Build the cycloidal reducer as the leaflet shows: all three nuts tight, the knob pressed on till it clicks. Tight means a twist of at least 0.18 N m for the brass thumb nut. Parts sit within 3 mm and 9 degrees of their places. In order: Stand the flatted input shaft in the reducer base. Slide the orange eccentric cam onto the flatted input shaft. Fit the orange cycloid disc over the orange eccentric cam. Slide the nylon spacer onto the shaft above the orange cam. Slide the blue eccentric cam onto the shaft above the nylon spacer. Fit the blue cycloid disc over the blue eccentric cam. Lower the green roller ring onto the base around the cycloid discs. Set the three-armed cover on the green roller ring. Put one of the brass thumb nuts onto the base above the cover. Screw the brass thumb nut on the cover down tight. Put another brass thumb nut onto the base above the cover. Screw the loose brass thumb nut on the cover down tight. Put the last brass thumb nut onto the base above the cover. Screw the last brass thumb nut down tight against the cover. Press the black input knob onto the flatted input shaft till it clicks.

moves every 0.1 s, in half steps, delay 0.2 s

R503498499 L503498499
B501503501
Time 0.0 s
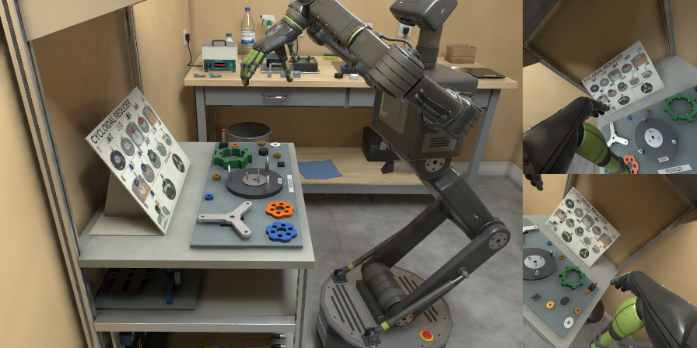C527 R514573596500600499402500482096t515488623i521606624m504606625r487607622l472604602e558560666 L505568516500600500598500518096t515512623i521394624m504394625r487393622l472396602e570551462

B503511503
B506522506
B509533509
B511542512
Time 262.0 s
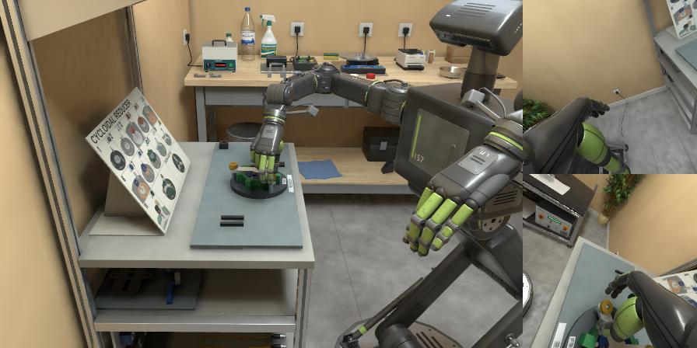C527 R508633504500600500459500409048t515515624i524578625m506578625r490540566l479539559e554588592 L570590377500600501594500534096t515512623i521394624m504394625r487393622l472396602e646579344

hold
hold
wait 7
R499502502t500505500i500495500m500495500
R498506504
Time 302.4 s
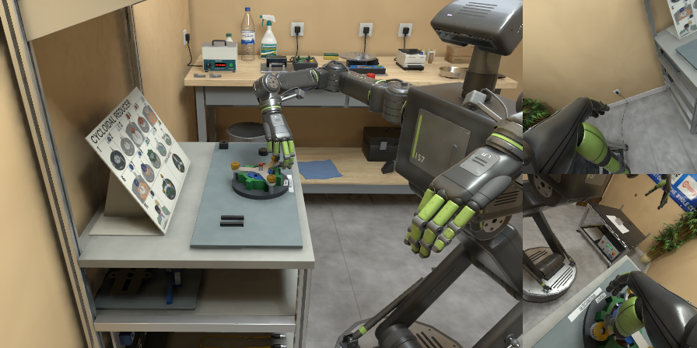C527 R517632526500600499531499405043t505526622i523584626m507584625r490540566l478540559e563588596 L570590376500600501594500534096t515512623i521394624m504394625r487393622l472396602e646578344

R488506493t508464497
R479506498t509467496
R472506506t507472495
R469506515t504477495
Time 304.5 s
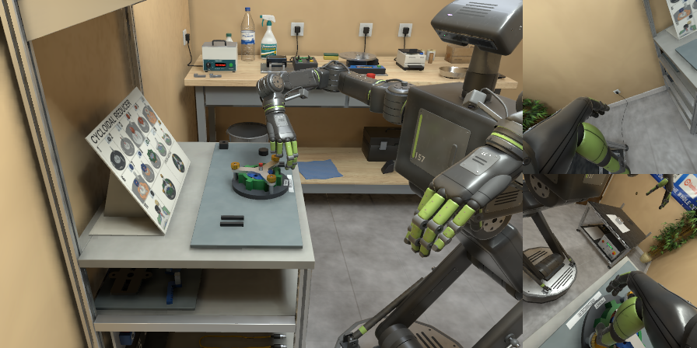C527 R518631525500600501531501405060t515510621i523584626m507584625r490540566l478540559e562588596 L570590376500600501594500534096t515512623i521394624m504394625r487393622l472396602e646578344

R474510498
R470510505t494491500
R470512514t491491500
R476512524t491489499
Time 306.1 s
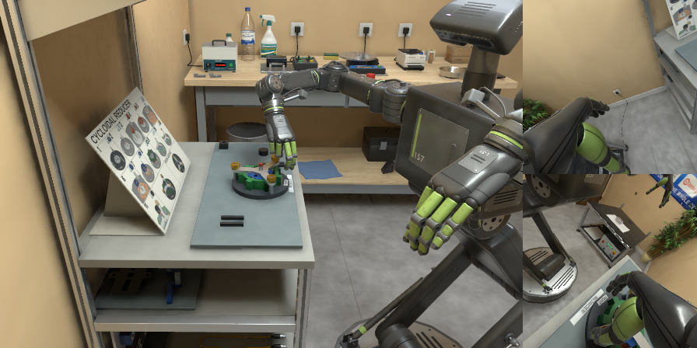C527 R518632526501600500530500405063t522506624i523584626m507584625r490540566l478540559e561589596 L570590377500600500594500534096t515512623i521394624m504394625r487393622l472396602e646578344

R470500502t488504500e486494493 Le500502500
R476500515t491498500
R491500522t495494500
R502500526t498492500
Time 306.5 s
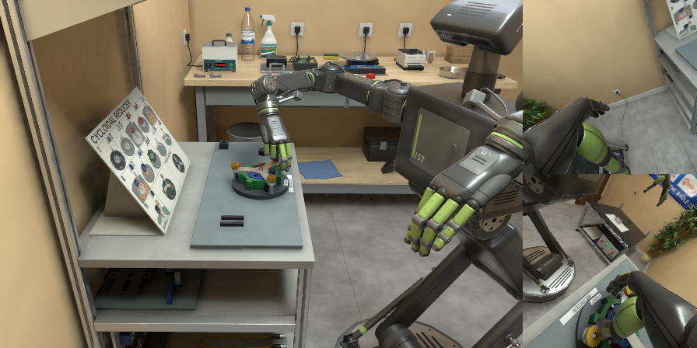C527 R513632524500600500530500405049t514520624i523584626m507584625r490540566l478540559e558588594 L570590376500600501594500534096t515512623i521394624m504394625r487393622l472396602e646579344

R512500524t501490501
R519500519t505488501
R525500509t508490501
R528498499t512495501
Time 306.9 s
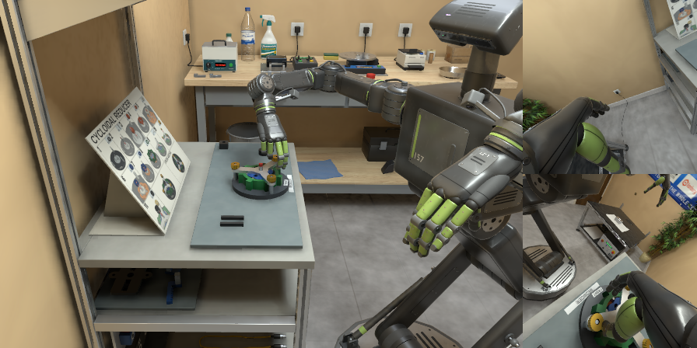C527 R513632528500600500531500405055t505514623i523584626m507584625r490540566l478540559e561588596 L569590377500600501594500534096t515512623i521394624m504394625r487393622l472396602e646579344

R527498487t514501501
R519498476t513506501
R506496471t507509501
R494496472t502510501
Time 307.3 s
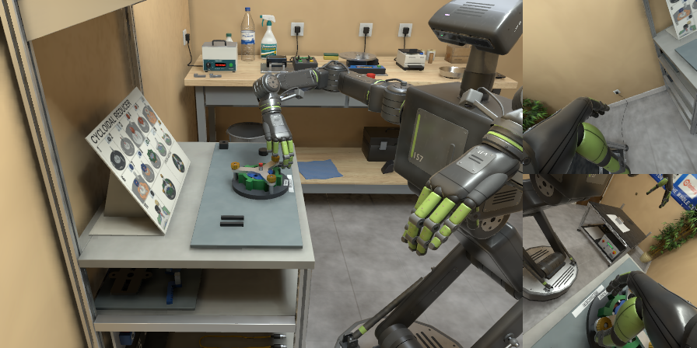C527 R517633528500600500531500405069t517500624i523584626m507584625r490540566l478540559e563588597 L569590377500600500594500534096t515512623i521394624m504394625r487393622l472396602e646579344

R483498480t498509500
R476498490t496507500
R473498499t490506500
R475500509t485502500
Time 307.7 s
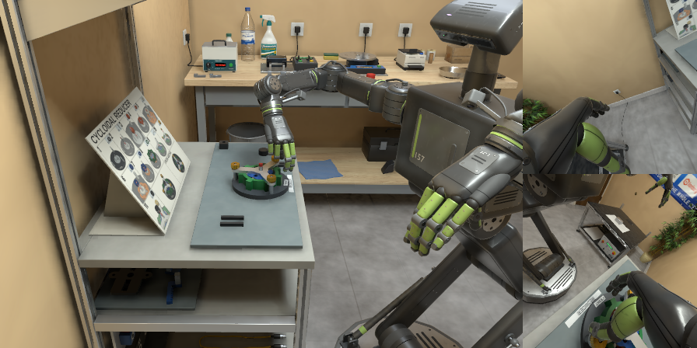C527 R516632524501600500530500405060t529509624i523584626m507584625r490540566l478540559e559588595 L570590377500600500594500534096t515512623i521394624m504394625r487393622l472396602e646579344

R481500519t485495500
R489502526t486488500
R501502528t488482501
R509500530t490477501
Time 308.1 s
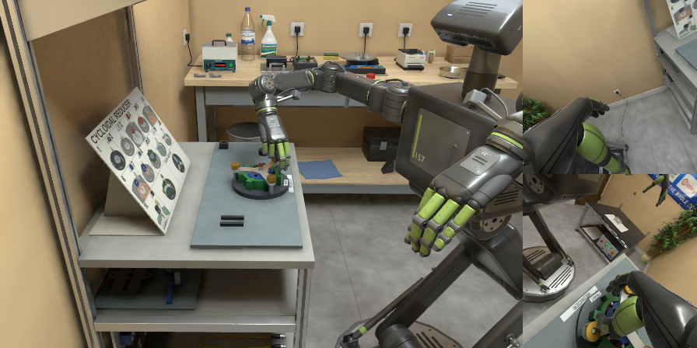C527 R513632525501600500530499405043t519527623i523584626m507584625r490540566l478540559e559588594 L570590376500600501594500534096t515512623i521394624m504394625r487393622l472396602e646579344

R509500539t493472501
R505500546t497466501
R491500547t500461501
R477502544t502458501
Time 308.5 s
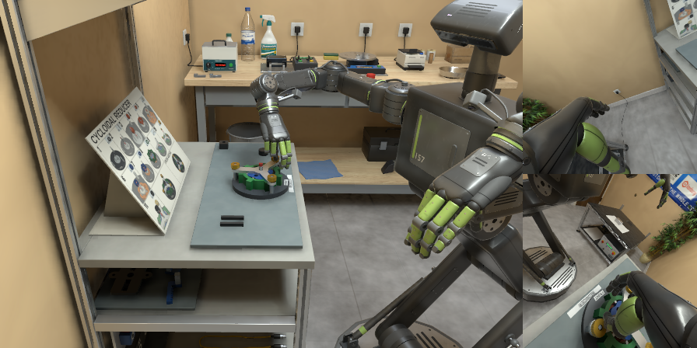C527 R515632529500600499531499405037t508532620i523584626m507584625r490540566l478540559e563588597 L570590376500600501594500534096t515512623i521394624m504394625r487393622l472396602e646579344

R478510534t504457500
Rt504466497
Rt504504501
Rt502518503
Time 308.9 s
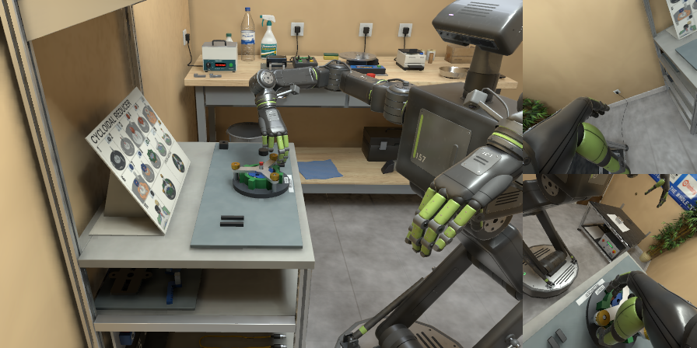C527 R512633537500600500531500405077t512492622i523584626m507584625r490540566l478540559e563588597 L570590377500600500594500534096t515512623i521394624m504394625r487393622l472396602e646579344

R502496496t501519503
hold
Rt500505500
Rt500502500
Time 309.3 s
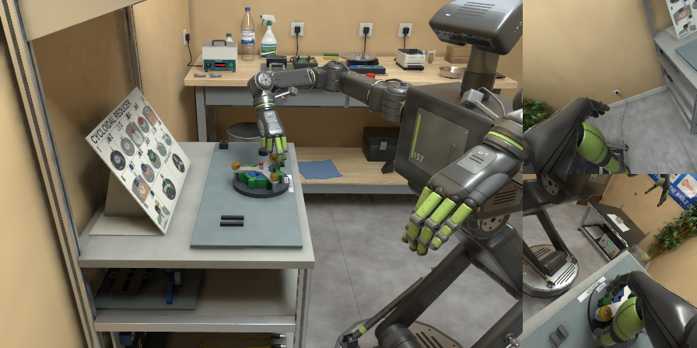C527 R512633536500600500531500405063t515506624i523584626m507584625r490540566l478540559e563588597 L569590377500600501594500534096t515512623i521394624m504394625r487393622l472396602e646579344

hold
hold
R496498512t500505500i500496499m500495500
R492500520
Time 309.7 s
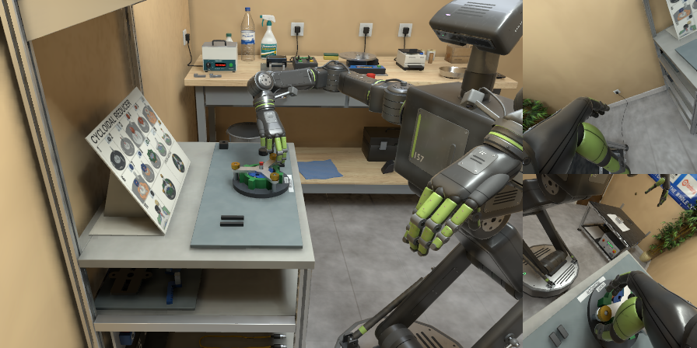C527 R512633536500600500531500405060t515509624i523584626m507584625r490540566l478540559e563588597 L569590377500600500594500534096t515512623i521394624m504394625r487393622l472396602e646579344

R493500514i500495500m500495500
Rt500504500i500495500m500495500
Rt500504500i500495500m500495500
Rt500504500i500495500m500495500
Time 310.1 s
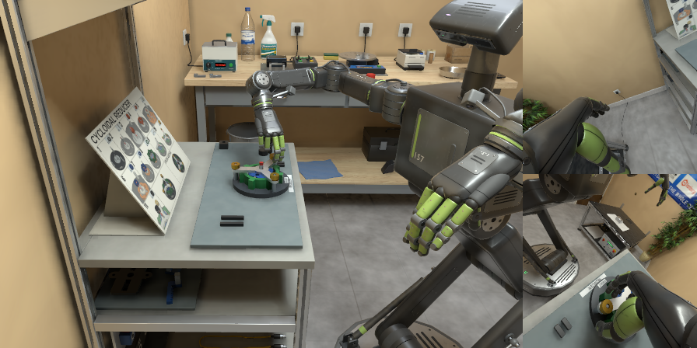C527 R510633539500600500531500405049t515514624i523578625m507578625r490540566l478540559e563588597 L569590377500600500594500534096t515512623i521394624m504394625r487393622l472396602e646579344

Rt500504500i500496500m500495500
Rt500504500i500496500m500495500
Rt500504500i500496500m500495500
Rt500504500i500496500m500495500
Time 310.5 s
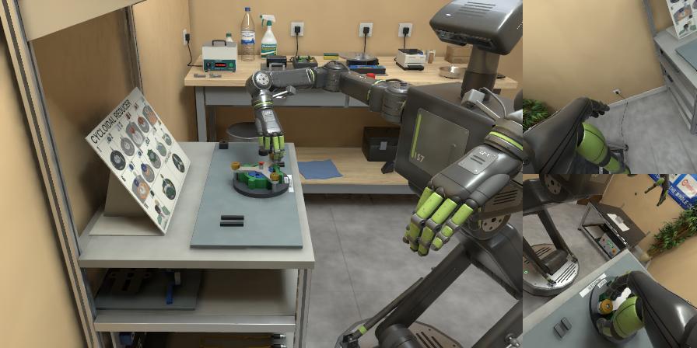C527 R510633539500600500531500405038t515519625i523572625m507571625r490540566l478540559e563588597 L569590377500600500594500534096t515512623i521394624m504394625r487393622l472396602e646579344

Rt500505500i500496500m500495500
Rt500505500i500496500m500495500
Rt500505500i500496500m500495500
Rt500505500i500496500m500495500
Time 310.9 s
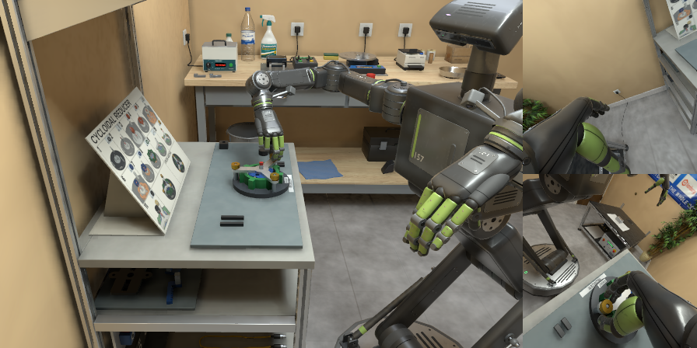C527 R510633539500600500531500405026t515525625i523567625m507565625r490540566l478540559e563588597 L569590377500600500594500534096t515512623i521394624m504394625r487393622l472396602e646579344

Rt500505500i500496500m500501500
Rt500502500i500495500
Rt500504499i500499500m500496499
Rt500510497i499496498m499493498r500500498l501500498
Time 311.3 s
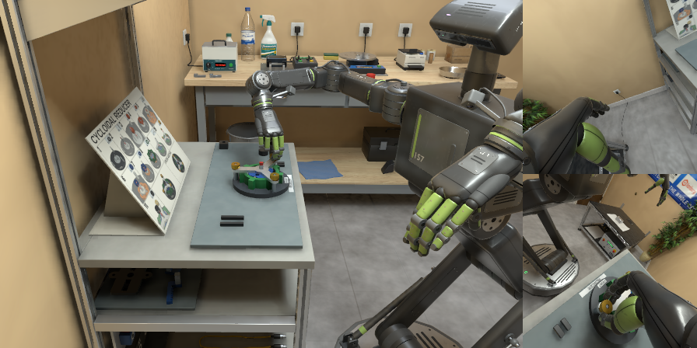C527 R510633539500600500531500405021t515528625i524564626m507565626r490540566l478540559e563588597 L569590377500600500594500534096t515512623i521394624m504394625r487393622l472396602e646579344

Rr500500497
Rt501511497i499495498m500494498r500500497l501500497
Rr500500497
Rr500500497l500500498
Rr500500497l500500498
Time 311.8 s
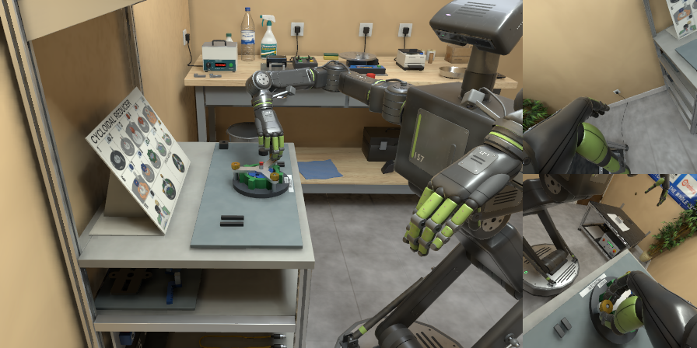C527 R510633539500600500531500405019t515530624i523564625m507563626r490540563l479540556e563588597 L569590377500600500594500534096t515512623i521394624m504394625r487393622l472396602e646579344

hold
Rr500500497l500501498
hold
Rr500501498l500501498
hold
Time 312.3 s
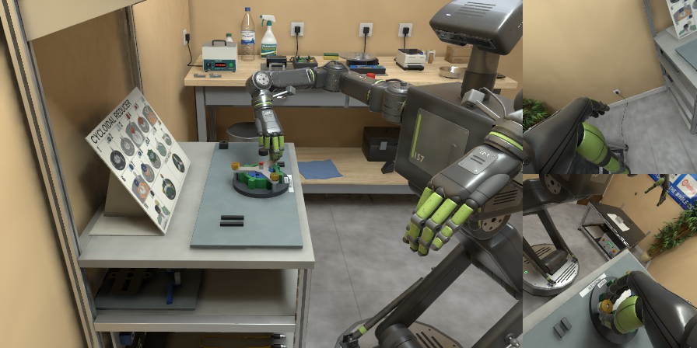C527 R510633539500600500531500405019t515530624i523564625m507563626r490540559l479540553e563588597 L569590377500600500594500534096t515512623i521394624m504394625r487393622l472396602e646579344

hold
Rm499493498r499501499l500501499
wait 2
R502498501500504500500t501512497i499494499m500493497r500502499
R500498500500508500500
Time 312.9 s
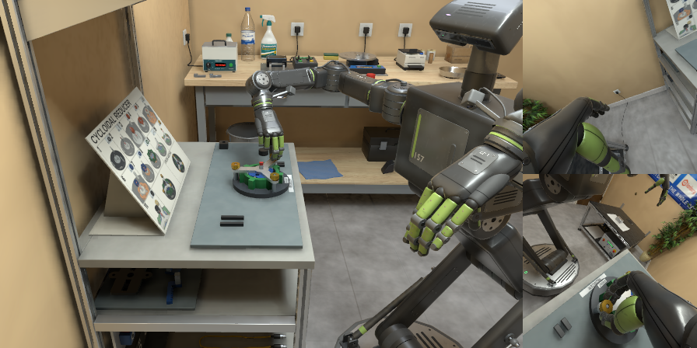C527 R510633539500600500531500405019t515530624i523564625m506563626r490541557l478542551e563588597 L569590377500600500594500534096t515512623i521394624m504394625r487393622l472396602e646579344

R500498500500514500500
R502498501500518500500
R502498501500522500500
R500500500502526501500t502513496i499494498m500492497
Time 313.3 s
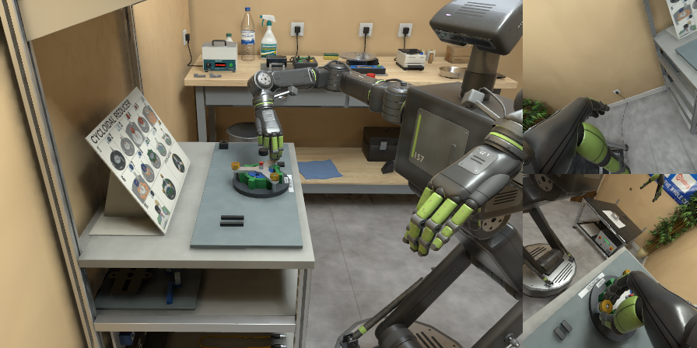C527 R510633539500600500521500402018t515530624i523563625m506563626r490543556l478542551e566588598 L569590377500600501594500534096t515512623i521394624m504394625r487393622l472396602e646579344

R500498500502528501500
R502498501500528500500t502512496m500493497
R500500500500526500500
R500498500500526500500t502514496m499492497
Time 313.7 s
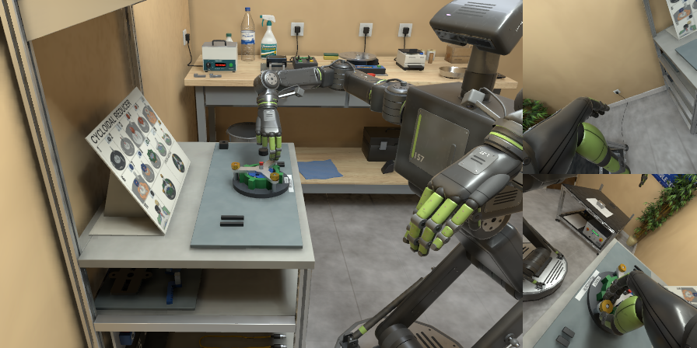C527 R510633539500600500501500400018t515530624i523563625m507563626r490543556l478542551e570588600 L570590377500600501594500534096t515512623i521394624m504394625r487393622l472396602e646579344

R502498501499528502500t502512497m499493497
R502498501499528502500
R500498500500528500500
R500498500502528501500
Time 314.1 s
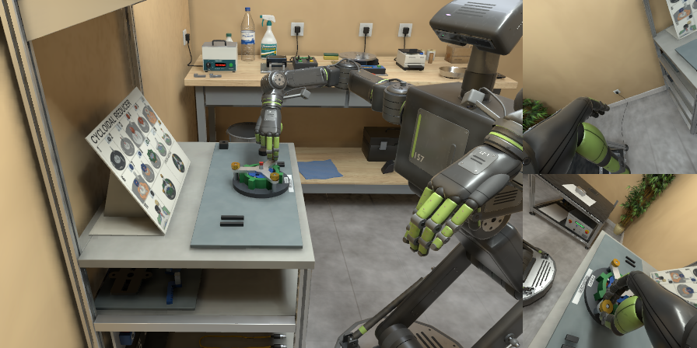C527 R510633539500600499480499402018t515530624i523563625m506563625r490543556l478542551e575587602 L570590377500600500594500534096t515512623i521394624m504394625r487393622l472396602e646579344

R500498500502526501500t503514496m500492497e517504507
R499498502500526500500t503516496i499493498m500491497
R500498500500520500500t503518494i499492497m500490496
R500498500500512500500
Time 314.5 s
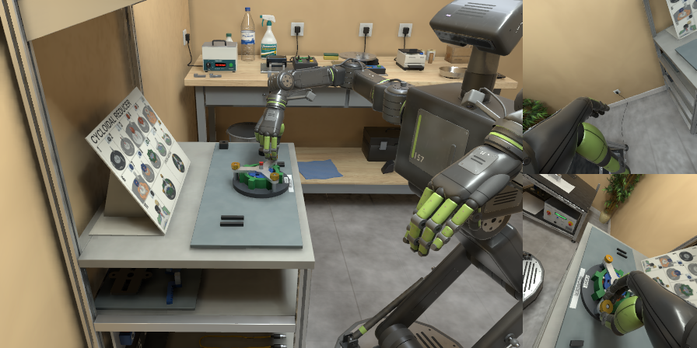C527 R510633539500600500461500408018t514530624i523563625m506563625r490543556l478542551e579588603 L570590377500600501594500534096t515512623i521394624m504394625r487393622l472396602e646579344

R500498500500510500500t504518495
R500498500500510500500
R500498500500496500500
hold
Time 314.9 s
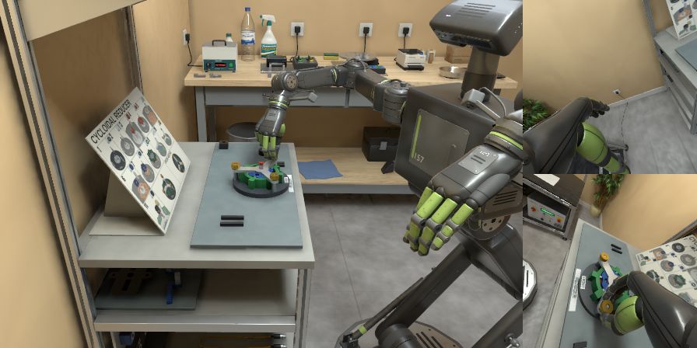C527 R510633539500600500453500412018t514530624i524563625m507563625r490543556l478542551e581587603 L570590377500600500594500534096t515512623i521394624m504394625r487393622l472396602e646579344

hold
Rt505518495
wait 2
Rt506527489i498488496m499485493
R501498498500502500500t507534485i497484494m498482491
R501498498500504500500t507534484m498481491
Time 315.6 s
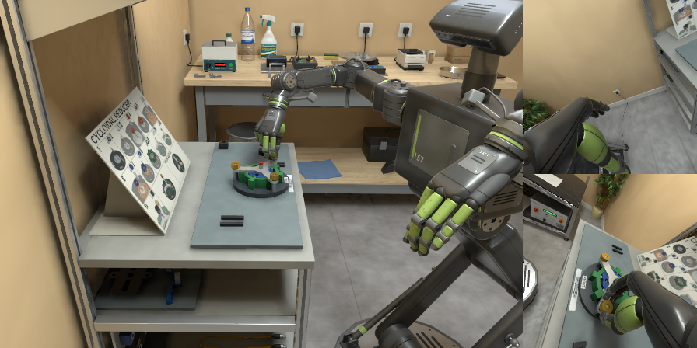C527 R510633539500600500456500410018t515530624i524563625m507563625r490543556l478542551e580587603 L570590377500600500594500534096t515512623i521394624m504394625r487393622l472396602e646579344

R500498500500506500500t507535484i497483494m499481491
R498498499500508500500
R499498497500510500500
R499498497500510500500
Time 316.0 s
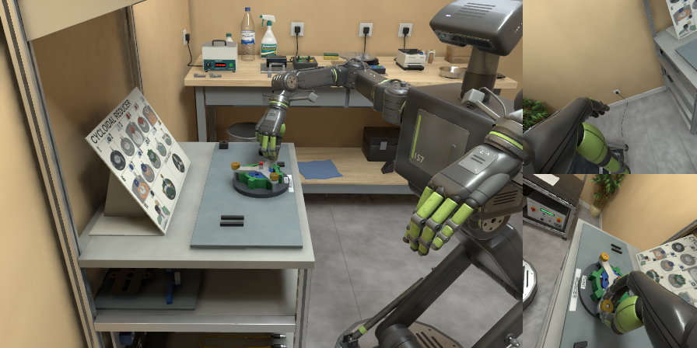C527 R510633539500600500453500412016t515531624i523563625m505562625r490543556l478542551e581587603 L570590377500600500594500534096t515512623i521394624m504394625r487393622l472396602e646579344

R498498499500508500500
R498498499500508500500
R500498500500508500500
R500498500500506500500
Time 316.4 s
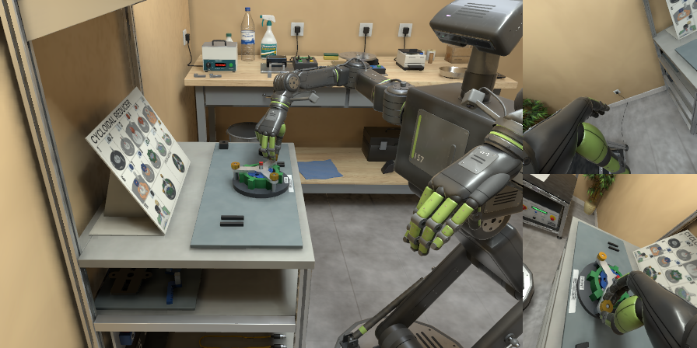C527 R510633539501600499448500415016t515531624i523562625m505562625r490543556l478542551e582587603 L570590377500600500594500534096t515512623i521394624m504394625r487393622l472396602e646579344

R498498499502506501500
R498498499502508501500
R500498500500508500500
R500498500500508500500
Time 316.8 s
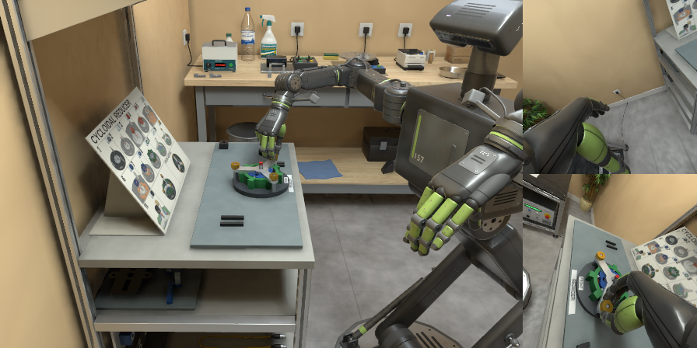C527 R510633539500600500444500417016t515531624i523562625m505562625r490543556l478542551e582587603 L570590377500600500594500534096t515512623i521394624m504394625r487393622l472396602e646579344

R498498499500508500500
R498498499500508500500
R500498500500508500500
R500498500500508500500
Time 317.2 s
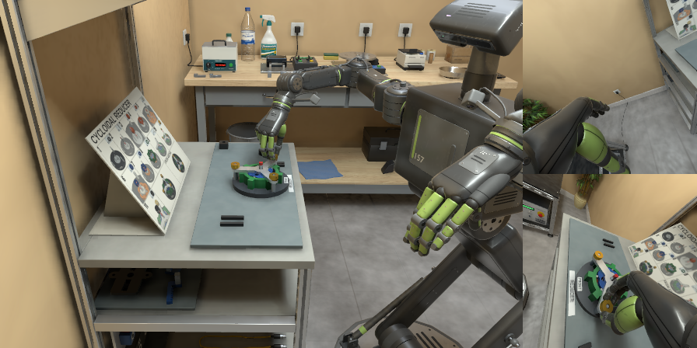C527 R510633539500600500440500420016t514531624i523562625m505562625r490543556l478542551e583587604 L570590377500600500594500534096t515512623i521394624m504394625r487393622l472396602e646579344

R498498499500508500500
R498498499500508500500
R500498500500508500500
R500498500502508501500
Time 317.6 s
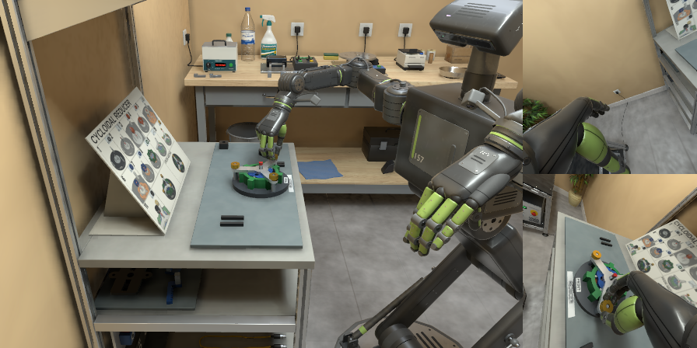C527 R510633539500600499436500423016t514531624i524562625m505562625r490543556l478542551e584586604 L570590377500600500594500534096t515512623i521394624m504394625r487393622l472396602e646579344

R498498499502510501500
R500498500500514500500
R500498500500518500500
R498498499500516500500
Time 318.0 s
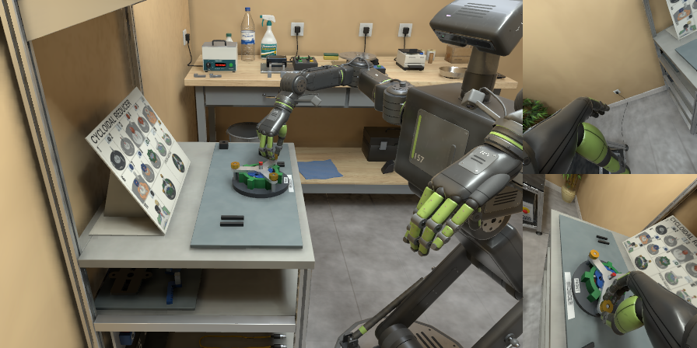C527 R510633539500600500430500428016t513531624i524562625m505563625r490543556l478542551e585586604 L570590377500600500594500534096t515512623i521394624m504394625r487393622l472396602e646579344

R500498500500500500500t510534484i497482493m500480490
hold
hold
hold
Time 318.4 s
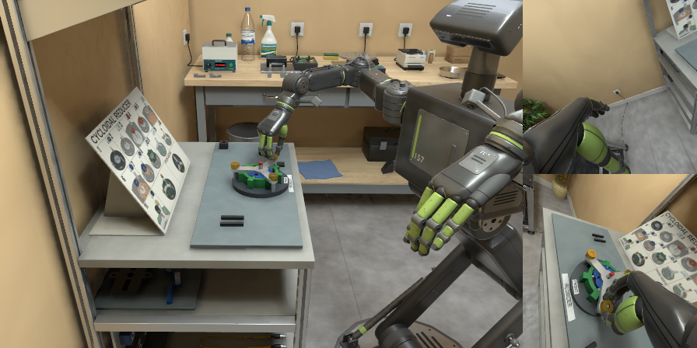C527 R510633539500600500428500430015t513531624i524562625m503561625r490543556l478542551e585586604 L570590377500600500594500534096t515512623i521394624m504394625r487393622l472396602e646579344

hold
R499498497500506500500
R499498497500512500500t510536483i496480492
R500498500500518500500t510537482
R500498500500520500500m502481490
